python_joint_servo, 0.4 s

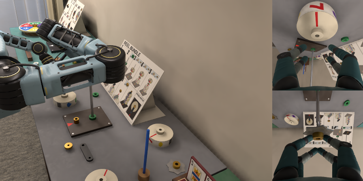R joints 93 20 -83 124 55 -113 18, 440 -42 304, 67 -17 -72, 25 97 0, 23, tips 19 -18 130, 19 20 131, -19 6 126, -19 -6 126. L joints 39 76 -64 119 100 -41 -139, 409 171 103, 18 -66 -73, 96 26 0, 55, tips 18 35 131, 19 -36 131, -19 -35 131, -19 35 131. Torso joints 778. Base. Camera -70 -842 768, 59 61 -53, 74 -67 5
right.servo_j([1.622, 0.356, -1.450, 2.169, 0.963, -1.978, 0.318])
right.gripper.move(0.023)
right.move_thumb(0.019, -0.018, 0.130)
right.move_index(0.019, 0.020, 0.131)
right.move_middle(-0.019, 0.006, 0.126)
right.move_ring(-0.019, -0.006, 0.126)
left.servo_j([0.689, 1.325, -1.123, 2.080, 1.754, -0.721, -2.433])
left.gripper.move(0.055)
left.move_thumb(0.018, 0.035, 0.131)
left.move_index(0.019, -0.036, 0.131)
left.move_middle(-0.019, -0.035, 0.131)
left.move_ring(-0.019, 0.035, 0.131)
torso.move(0.778)
base.move(0.000, 0.000, 0.000)

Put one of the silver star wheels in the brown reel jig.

right.servo_j([1.658, 0.361, -1.560, 2.201, 0.932, -1.912, 0.380])
right.gripper.move(0.008)
right.move_thumb(0.019, -0.006, 0.126)
right.move_index(0.019, -0.002, 0.121)
right.move_middle(-0.019, 0.001, 0.123)
right.move_ring(-0.019, 0.000, 0.123)
left.servo_j([0.687, 1.323, -1.125, 2.077, 1.753, -0.718, -2.436])
left.move_thumb(0.018, 0.036, 0.131)
left.move_middle(-0.019, -0.035, 0.132)
left.move_ring(-0.019, 0.035, 0.132)
torso.move(0.780)
